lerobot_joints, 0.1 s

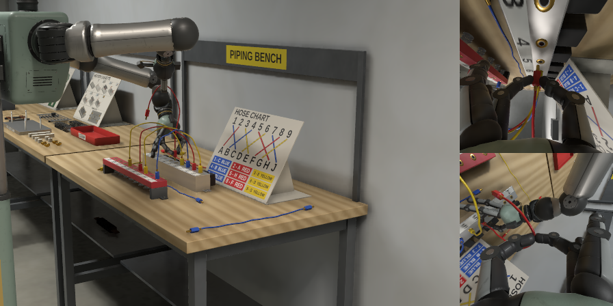R joints 95 33 -91 110 -41 -4 100, 558 92 359, 29 71 -64, 24 59 77, 0, tips 0 -11 129, 23 89 140, 0 4 131, -23 78 145. L joints 73 32 -93 70 -54 24 -53, 593 75 105, -8 -62 -78, 100 -7 -5, 6, tips 0 13 144, 23 -81 144, 0 -11 146, -23 -86 142. Torso joints 876. Base. Camera -489 -2064 608, 52 83 -21, 85 -53 0
{"right_j1.pos": 95.0, "right_j2.pos": 32.9, "right_j3.pos": -90.8, "right_j4.pos": 110.4, "right_j5.pos": -40.9, "right_j6.pos": -4.5, "right_j7.pos": 99.7, "right_grip.pos": 0, "right_thumb_x.pos": 0.0, "right_thumb_y.pos": -11.1, "right_thumb_z.pos": 129.4, "right_index_x.pos": 23.0, "right_index_y.pos": 88.7, "right_index_z.pos": 140.2, "right_middle_x.pos": 0.0, "right_middle_y.pos": 4.4, "right_middle_z.pos": 131.1, "right_ring_x.pos": -23.0, "right_ring_y.pos": 77.8, "right_ring_z.pos": 145.0, "left_j1.pos": 73.5, "left_j2.pos": 32.0, "left_j3.pos": -92.7, "left_j4.pos": 70.1, "left_j5.pos": -54.5, "left_j6.pos": 24.3, "left_j7.pos": -53.2, "left_grip.pos": 5, "left_thumb_x.pos": 0.0, "left_thumb_y.pos": 12.9, "left_thumb_z.pos": 143.6, "left_index_x.pos": 23.0, "left_index_y.pos": -80.8, "left_index_z.pos": 143.7, "left_middle_x.pos": 0.0, "left_middle_y.pos": -10.9, "left_middle_z.pos": 145.8, "left_ring_x.pos": -23.0, "left_ring_y.pos": -85.8, "left_ring_z.pos": 141.8, "t1.pos": 875.9, "forward.pos": 0.0, "left.pos": 0.0, "turn_left.pos": 0.0}

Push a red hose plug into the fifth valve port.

{"right_j1.pos": 95.0, "right_j2.pos": 33.0, "right_j3.pos": -90.7, "right_j4.pos": 110.1, "right_j5.pos": -41.0, "right_j6.pos": -4.1, "right_j7.pos": 99.4, "right_grip.pos": 0, "right_thumb_x.pos": 0.0, "right_thumb_y.pos": -6.1, "right_thumb_z.pos": 126.4, "right_index_x.pos": 23.0, "right_index_y.pos": 89.4, "right_index_z.pos": 139.9, "right_middle_x.pos": 0.0, "right_middle_y.pos": -2.0, "right_middle_z.pos": 127.2, "right_ring_x.pos": -23.0, "right_ring_y.pos": 77.9, "right_ring_z.pos": 144.9, "left_j1.pos": 73.3, "left_j2.pos": 32.2, "left_j3.pos": -93.2, "left_j4.pos": 69.3, "left_j5.pos": -52.8, "left_j6.pos": 26.4, "left_j7.pos": -57.6, "left_grip.pos": 0, "left_thumb_x.pos": 0.0, "left_thumb_y.pos": -10.7, "left_thumb_z.pos": 130.4, "left_index_x.pos": 23.0, "left_index_y.pos": -77.3, "left_index_z.pos": 144.7, "left_middle_x.pos": 0.0, "left_middle_y.pos": 24.7, "left_middle_z.pos": 122.1, "left_ring_x.pos": -23.0, "left_ring_y.pos": -83.8, "left_ring_z.pos": 142.5, "t1.pos": 875.9, "forward.pos": 0.0, "left.pos": 0.0, "turn_left.pos": 0.0}
